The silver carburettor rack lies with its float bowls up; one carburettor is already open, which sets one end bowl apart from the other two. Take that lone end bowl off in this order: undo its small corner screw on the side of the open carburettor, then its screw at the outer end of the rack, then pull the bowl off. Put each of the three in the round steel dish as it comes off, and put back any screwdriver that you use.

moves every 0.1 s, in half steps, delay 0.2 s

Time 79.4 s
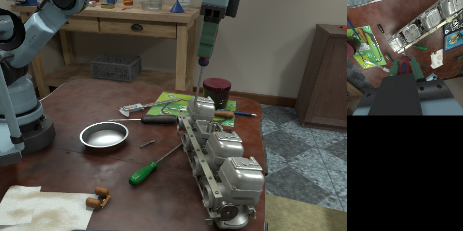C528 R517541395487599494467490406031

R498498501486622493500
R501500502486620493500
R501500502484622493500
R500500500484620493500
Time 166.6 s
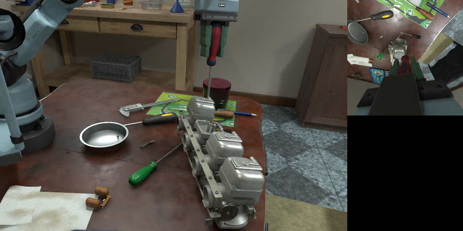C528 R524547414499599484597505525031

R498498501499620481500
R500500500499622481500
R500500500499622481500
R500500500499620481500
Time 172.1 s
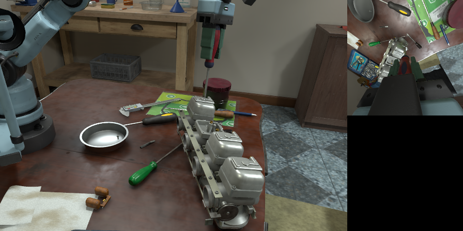C528 R524548414494599485563516576031

R500496500496590484500
R501500502496614480500
R501500502496620480500
R501500502499620481500
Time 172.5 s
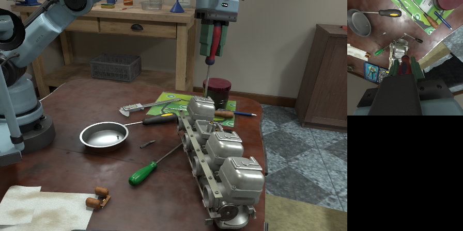C528 R524547414494599485590511543031

R501500502499620481500
R501500502499622481500
R501498502498622479500
R503498501498622479500
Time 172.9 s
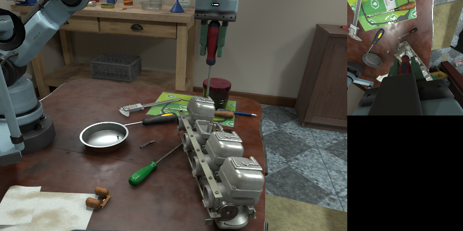C528 R524547415497599487592498461031

R503500501498620479500
R503500501499620481500
R500500500499620481500
R502498499499622481500
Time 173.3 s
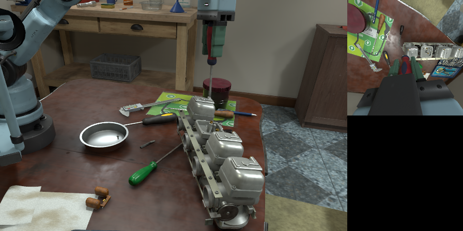C528 R524547415500599487530488405031

R502498499498622479500
R502498499498620479500
R499500498498620479500
R499500498499620481500
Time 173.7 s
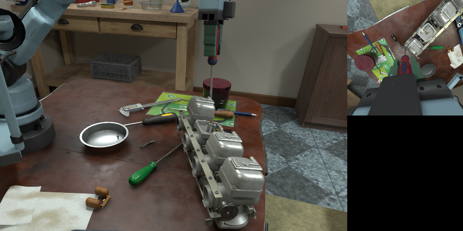C528 R525547415502599485446489417031

R499500498499622481500
R499498498499622481500
R499498498497620482500
R498500496497620482500
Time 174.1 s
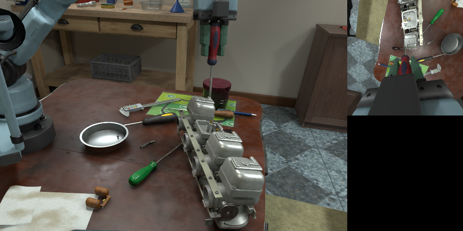C528 R525547414502598482401499487031

R497500499497614482500
R497500499497574488500
hold
hold
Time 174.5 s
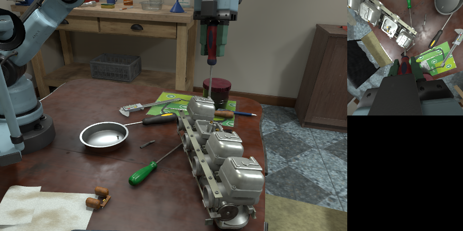C528 R525547414499598480423512562031

hold
R498506494492502501500
R496512491484496502500
R499510492486456508500
R503504497493410516500
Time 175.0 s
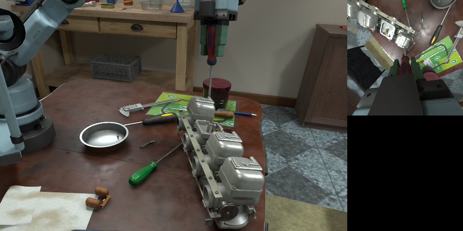C528 R524547414499598479426513566031

R506502498499384518500
R507500501501378519500
R503500503502378521500
R502500506502380521500
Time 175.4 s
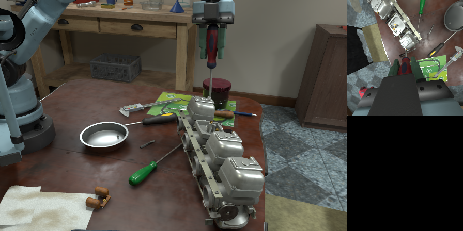C528 R525548413503597475403509521031

R502500506503380518500
R500500506504380520500
R498500505502380521500
R498500505502378521500
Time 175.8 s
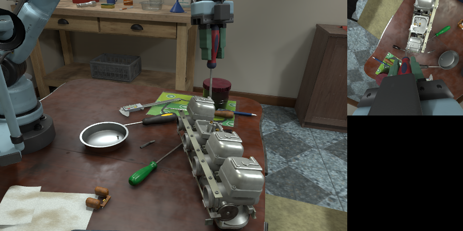C528 R525549414509598482421496439031

R498500505502378521500
R495500504501380519500
R494500502501378519500
R494500502502378521500
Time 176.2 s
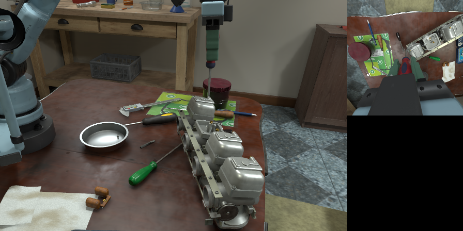C528 R525549415506599491495491401031

R494498500502378521500
R494500500502380521500
R495500498502380521500
R497498497502378521500
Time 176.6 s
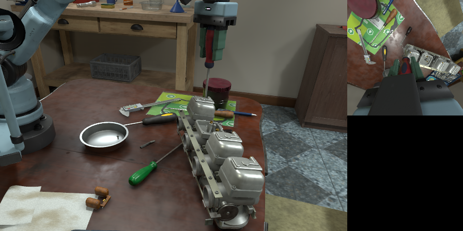C528 R524549416498600495573498432031

R496498495504378520500
R496498495501380519500
R498498494501378519500
R500498494501386519500
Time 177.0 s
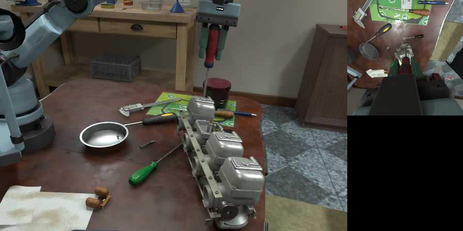C528 R523549415490599492599511511031

R500500494501426513500
R499500498498470505500
hold
hold
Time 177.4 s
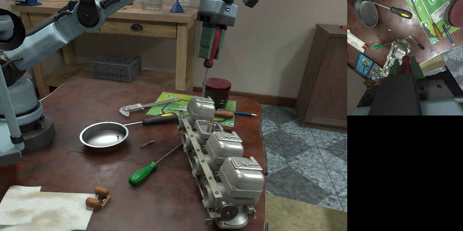C528 R522548414487598485564520574031

hold
R499498498
hold
R499498498
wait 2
R499494503500500494500
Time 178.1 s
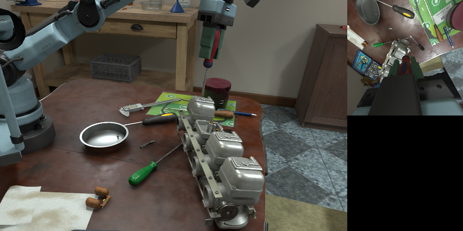C528 R522548414487598484562521575031

R490492506499498487500
R484494509500496483500
R488494507500504483500
R500488506499526487500
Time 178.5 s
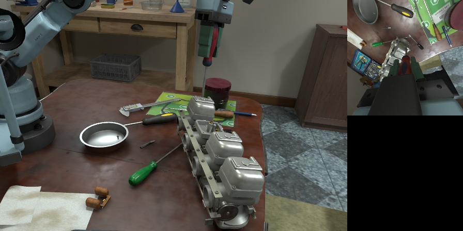C528 R521547415493598483563518576031

R512488504500556489500
R520492502498586486500
R522496500500606483500
R518500497499614481500
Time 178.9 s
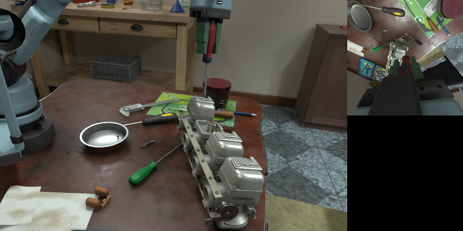C528 R522545416498599483582511556031

R511502495499616481500
R506502498499614481500
R500500500499616481500
R498500501499616481500
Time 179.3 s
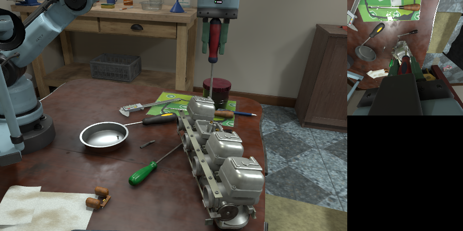C528 R525545415498599484598499480031

R498500501499616481500
R500500500499616481500
R500500500499614481500
R500500500499614481500
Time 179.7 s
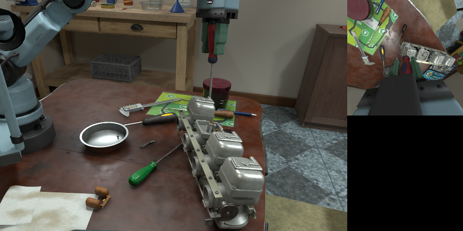C528 R525546415498599485551488415031

R501500502499616481500
R501500502499616481500
R500500500499614481500
R500500500499616481500
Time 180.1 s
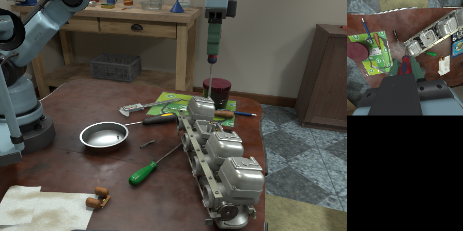C528 R525546416499599485472485405031

R502500499501618480500
R502500499501616480500
R502500499499614481500
R500500500499616481500
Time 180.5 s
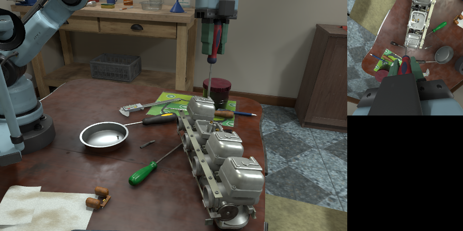C528 R525546415500599485410494457031

R500500500499618481500
R499500498499616481500
R499498498498598486500
R500498500499556492500
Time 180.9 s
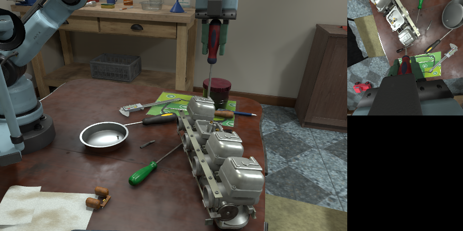C528 R525546415500599484407506537031

hold
hold
R498504496499502498500
R496510491497502497500
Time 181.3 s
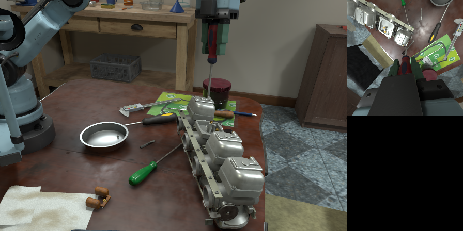C528 R525546415500599483426511566031

R494514491497502497500
R497514497497492499500
R498508501500452506500
R501504502502408514500
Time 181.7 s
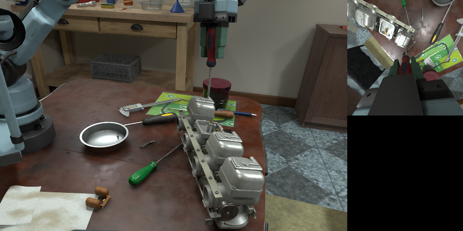C528 R525548414501598482427513567031

R501504502501384519500
R501504502502380521500
R501504502502378521500
R498504501502378521500
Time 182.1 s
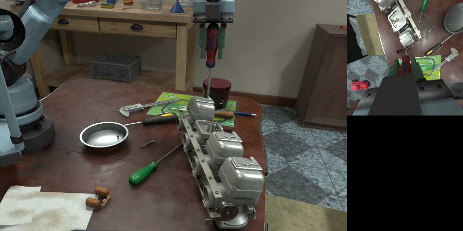C528 R524548414503599483401504510031

R498504501502378521500
R498504501502380521500
R498504501502378521500
R498504501502378521500
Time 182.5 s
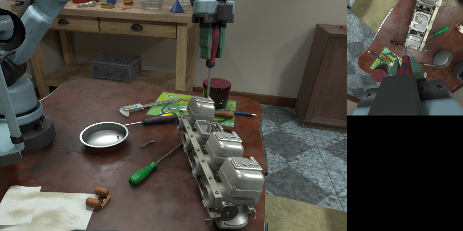C528 R524548415502599486427492432031

R497504499502378521500
R497504499502378521500
R499504498502378521500
R499504498502378521500
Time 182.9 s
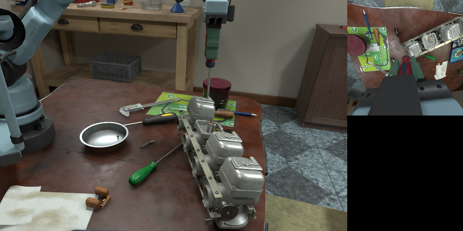C528 R524548415499599488505488401031

R499504498502378521500
R499504498501378519500
R499504498501376519500
R499504498501376519500
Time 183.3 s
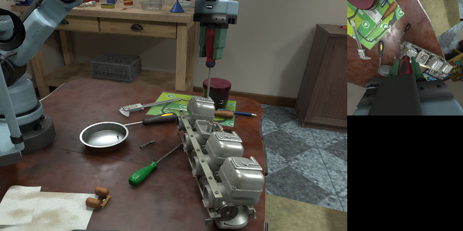C528 R524548414496599487579495439031

R502504499499378520500
R502504499500378522500
R502504499502378521500
R501504497501386519500
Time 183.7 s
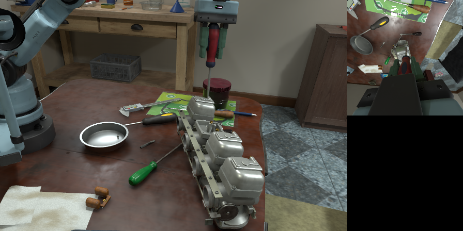C528 R524548414496599483598508521031

R502504499501426513500
R502504499500468506500
R500504500501494502500
hold
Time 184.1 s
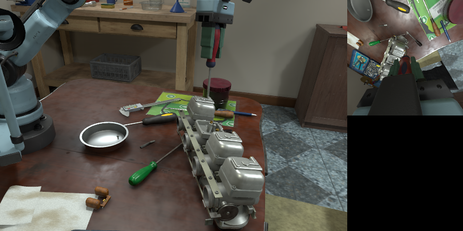C528 R524548414497598482565516574031

hold
R502496499
R504490498500508500500
R502490499500546494500
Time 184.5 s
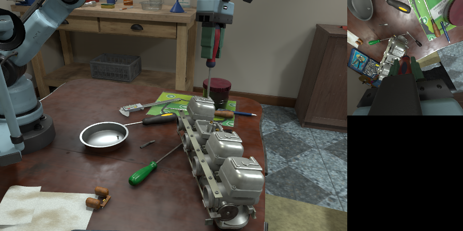C528 R524548414497598482564516575031

R498496501498590486500
R499500503499614481500
R499500503498620479500
R499500503499622481500
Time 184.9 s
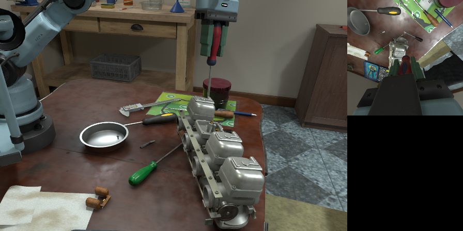C528 R524547414495598483590512543031

R499500503499620481500
R501498502499620481500
R501498502499620481500
R501500502499620481500
